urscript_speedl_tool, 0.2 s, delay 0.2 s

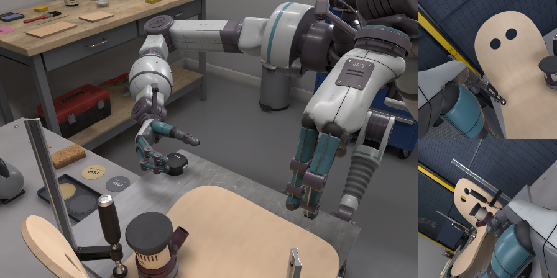R -82 550 770, 79 0 -62, -62 -1 -79, 90, tips 22 3 153, 30 113 155, 5 113 155. L 154 333 416, 0 100 0, 58 0 81, 119, tips 21 14 152, 30 -130 154, 6 -130 154. Camera 794, 0 55 83, 100 1 0

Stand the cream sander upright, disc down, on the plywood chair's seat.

speedl(in_tool([0.033, 0.001, -0.009, -0.18, -0.26, -0.04]), a=5) # right
rq_move(62) # right
set_thumb([0.000, 0.000, 0.000]) # right
set_index([0.000, 0.000, 0.000]) # right
set_middle([0.000, 0.000, 0.000]) # right
speedl(in_tool([0.000, 0.000, 0.000, 0.00, 0.00, 0.00]), a=5) # left
rq_move(0) # left
set_thumb([0.000, 0.000, 0.000]) # left
set_index([0.000, 0.000, 0.000]) # left
set_middle([0.000, 0.000, 0.000]) # left
